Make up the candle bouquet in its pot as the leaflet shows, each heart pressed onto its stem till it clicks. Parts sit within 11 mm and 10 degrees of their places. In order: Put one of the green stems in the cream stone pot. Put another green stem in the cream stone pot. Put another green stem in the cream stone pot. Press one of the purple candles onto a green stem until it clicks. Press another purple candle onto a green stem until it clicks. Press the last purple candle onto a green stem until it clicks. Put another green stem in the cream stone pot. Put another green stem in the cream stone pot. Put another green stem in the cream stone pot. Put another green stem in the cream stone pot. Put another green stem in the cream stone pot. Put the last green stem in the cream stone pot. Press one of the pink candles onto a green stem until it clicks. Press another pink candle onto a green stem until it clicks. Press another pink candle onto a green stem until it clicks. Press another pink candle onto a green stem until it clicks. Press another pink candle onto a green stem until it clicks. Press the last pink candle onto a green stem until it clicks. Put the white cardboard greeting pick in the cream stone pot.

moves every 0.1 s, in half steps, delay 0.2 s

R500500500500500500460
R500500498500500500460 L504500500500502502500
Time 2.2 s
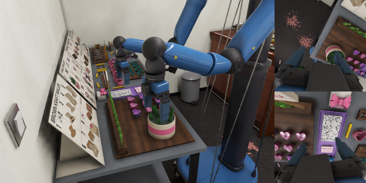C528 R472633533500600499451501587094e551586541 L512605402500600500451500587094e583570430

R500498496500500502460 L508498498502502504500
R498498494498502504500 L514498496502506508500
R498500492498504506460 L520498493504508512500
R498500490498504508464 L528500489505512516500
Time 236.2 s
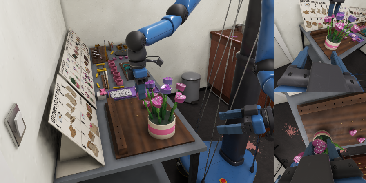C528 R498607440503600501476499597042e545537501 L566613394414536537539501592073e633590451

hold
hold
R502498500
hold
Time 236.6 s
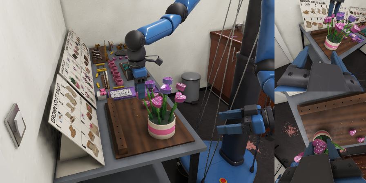C528 R498606440503600501476499597042e545536501 L566613394414536537539501592073e633590451

hold
R502500500498500498500
R502502500
R504504502
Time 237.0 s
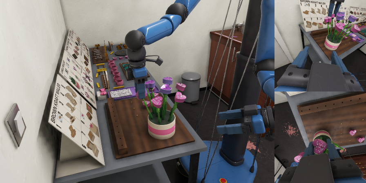C528 R498606440503600501476500597042e545537502 L566613394414536537539501592073e632590451

R504504502
hold
R502502500
hold
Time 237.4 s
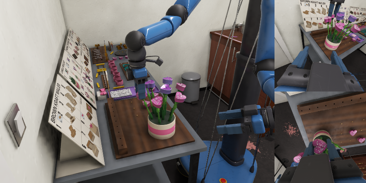C528 R498607440503600501476500597042e546538502 L566613394414536537539501592073e632590451

hold
R502502500500500500515
hold
hold
hold
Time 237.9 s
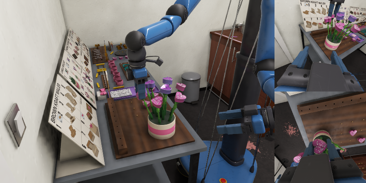C528 R498607440503600501476500597042e546538502 L566613394414536537539501592073e632590451

R500498500
R500494500
R500488500
R500480500
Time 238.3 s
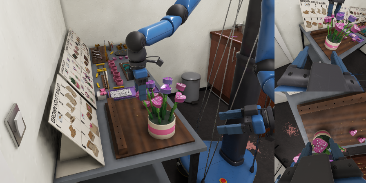C528 R499607440503600501476500597057e546538502 L566613394414536537539501592073e633590451

R500474500
R498472500
R498472500
R500478500
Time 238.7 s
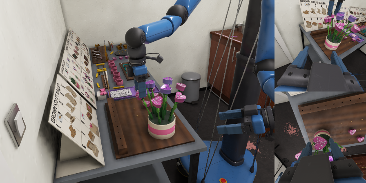C528 R499603440503600501476500597057e546539502 L566613394414536537539501592073e632590451

R500486502
hold
R500498500
hold
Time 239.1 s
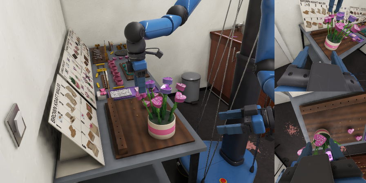C528 R498598440503600501476500597057e546539502 L566613394414536537539501592073e632590451

hold
R496496506500498500500
R490494514498494498500
R483492523494488498500
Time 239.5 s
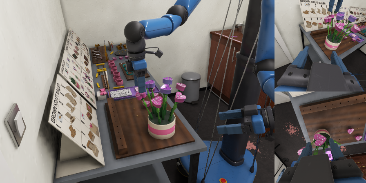C528 R498598440503600501476500597057e546539502 L566613394414536537539501592073e632590451

R475490529492484500500
R471492539490482500500
R470492545488478498500
R472496549488474500500
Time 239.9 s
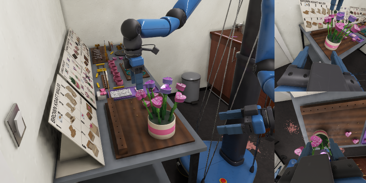C528 R494596445504600496466505594057e544546508 L566613394414536537539501592073e632590451

R474500549488472500500
R482506549488472500500
R486510547488472502500
R492516546488472502500
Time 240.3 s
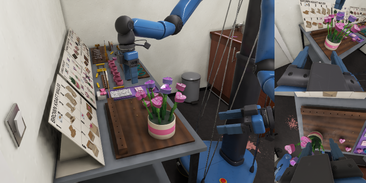C528 R488596456505599488448513584057e542554518 L566613394414536537539501592073e632590451

R494520546488472502500
R498526544488472504500
R503530542488472504500
R507532540490472504500
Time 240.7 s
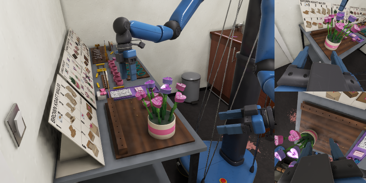C528 R486600466507598479431519569057e544563527 L566613394414536537539501592073e632590451

R511534540490472506500
R513538540488472506500
R515540539488472506500
R517540537490472506500
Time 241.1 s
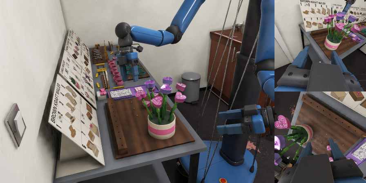C528 R488607475508596473416521551057e549571536 L566613394414536537539501592073e632590451

R519542539490474506500
R521544537488474506500
R521546537488472508500
R523546537488472508500
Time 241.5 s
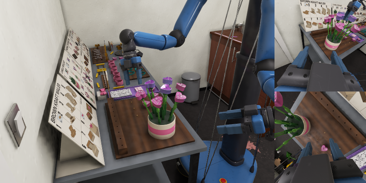C528 R492617484509594466407520530057e555578544 L566613394414536537539501592073e632590451

R523546537488474508500
R523544537488474510500
R523542535488474510500
R521542535488474510500
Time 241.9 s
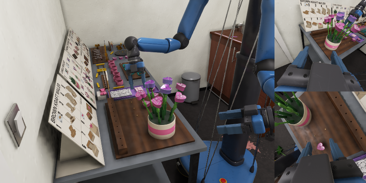C528 R497627492511591460401515508057e563584551 L566613394414536537539501592073e632590451

R521542537488474510500
R521540537490476510500
R519538531490478510500
R515540518492484508500
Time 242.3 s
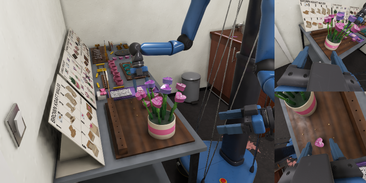C528 R502637500512588454401507487057e570587557 L566613394414536537539501592073e632590451

R510538502496492504500
R508528494498496502500
R504518490
hold
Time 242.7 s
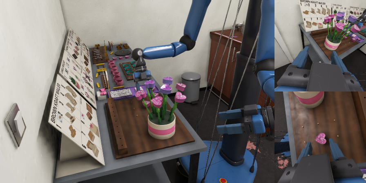C528 R505645503513586451403501476057e573588559 L566613394414536537539501592073e632590451

hold
hold
hold
R500506498
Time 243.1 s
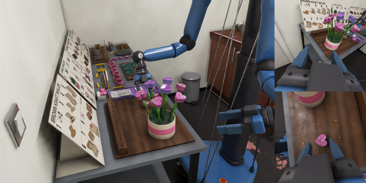C528 R505647502513586451403501476057e573588558 L566613394414536537539501592073e632590451

R500512496
R502518490
R504526488
R504528486
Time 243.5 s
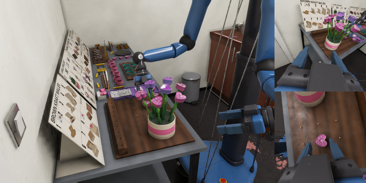C528 R505649501513586451403501476057e572587558 L566613394414536537539501592073e632590451

R504524486
R504518490
R504512494
R502506496
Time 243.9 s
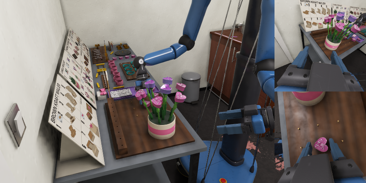C528 R506655498513586451403501476057e571587557 L566613394414536537539501592073e632590451

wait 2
R500498500500500500460
R500498500500500500460
R500500500500500500460
hold
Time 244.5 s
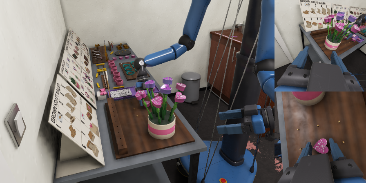C528 R506655497513586451403501476057e571587556 L566613394414536537539501592073e632590451

R500500500500500500460
R500498500500500500490
R500498500500500500490
R500500500500500500490
hold
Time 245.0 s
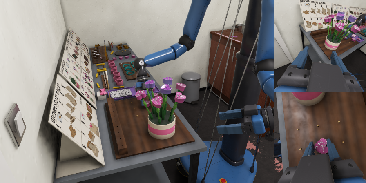C528 R506655497513586451403501476042e571587556 L566613394414536537539501592073e632590451

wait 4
R502492502
R502482502
R500468500
R500456496500498498500
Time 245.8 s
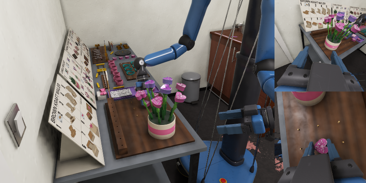C528 R506654497513586451403501476042e571587557 L566613394414536537539501592073e632590451

R498444486498492496500
R495436476494488496500
R493430468492484496500
R493428464492484494500
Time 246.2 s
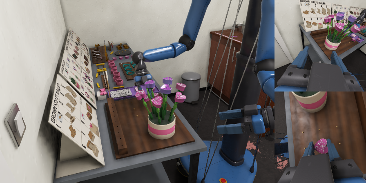C528 R505642494516585450404502471042e569586556 L566613394414536537539501592073e632590451

R491426464490484494500
R489428466488484494500
R491428466488484494500
R493428464488484496500
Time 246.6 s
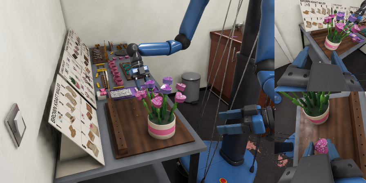C528 R503626486526580446409502459042e561583551 L566613394414536537539501592073e632590451

R491428462486484496500
R493430460486482494500
R496432454486480494500
R500438450488480494500
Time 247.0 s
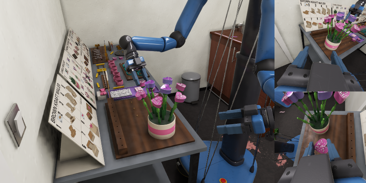C528 R502610478536574443415501448042e552577546 L566613394414536537539501592073e632590451

R508452446490480492500
R516468445490480492500
R516488455494482494500
R515504469498488496500
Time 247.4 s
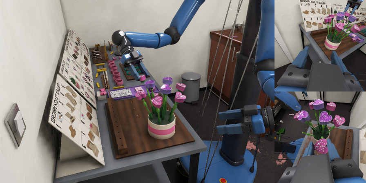C528 R503599466549566443424500435042e544569538 L566613394414536537539501592073e632590451

R511512484
R508514494
R502508500500500500500
R500502500
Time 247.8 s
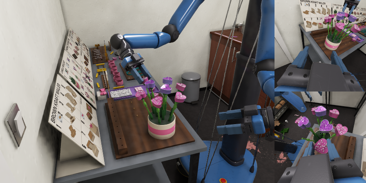C528 R506601461553565446428501431042e543567535 L566613394414536537539501592073e632590451

R500500500
hold
hold
R500502500
R502506500
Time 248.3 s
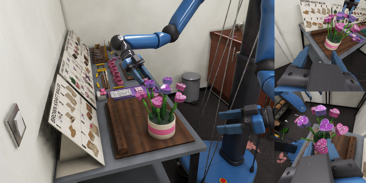C528 R506602461553565446428501431042e543567535 L566613394414536537539501592073e632590451

R502508500
R502508500
R502508500
R502508498
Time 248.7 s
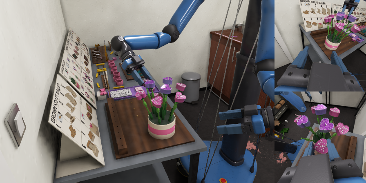C528 R506603461553565446428501431042e544567535 L566613394414536537539501592073e632590451

R502506498
R502506498
R504506498
R504506498
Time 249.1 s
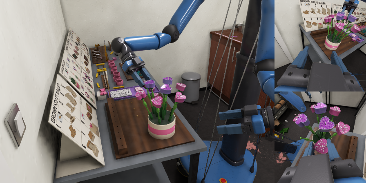C528 R506605461553565446428501431042e544567535 L566613394414536537539501592073e632590451

R502506498
R504508498
R504510496
R504512496
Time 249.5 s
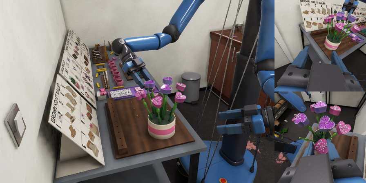C528 R506606461553565446428501431042e544567535 L566613394414536537539501592073e632590451

R506512496
hold
hold
R504510496
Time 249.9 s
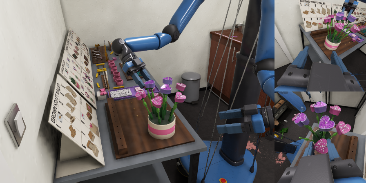C528 R506606461553565445428500431042e544567535 L566613395414536537539501592073e632590451

R504506498
R504502498
R502500498
R502496500
R502494500
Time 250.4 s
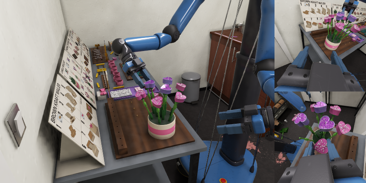C528 R506606461553565446428501431042e544567535 L566613394414536537539501592073e633590451

R500494500
hold
hold
hold
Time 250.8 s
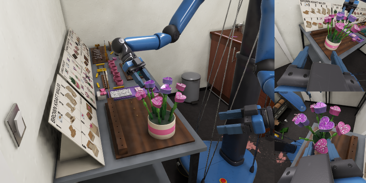C528 R506605461553565446428501431042e544567535 L566613394414536537539501592073e633590451

R502500500
R502504500
R504504498
R504504498
hold
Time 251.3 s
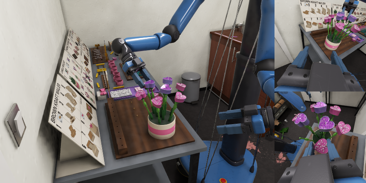C528 R507606461553565446428501431042e544567535 L566613394414536537539501592073e632590451

R502502500498500498500
hold
hold
R502502498500500500515
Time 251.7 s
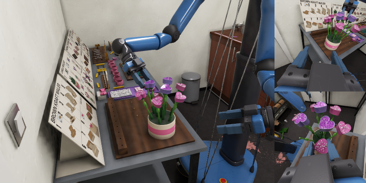C528 R506606461553565445428500431042e544567535 L566613394414536537539501592073e632590451

hold
hold
hold
hold
hold
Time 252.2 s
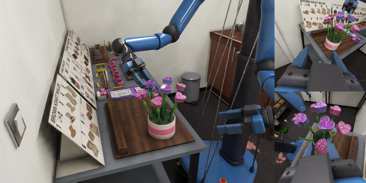C528 R507606461553565446428500431051e544567535 L566613394414536537539501592073e633590451

R500498502
R498496504
R494492506
R490486510
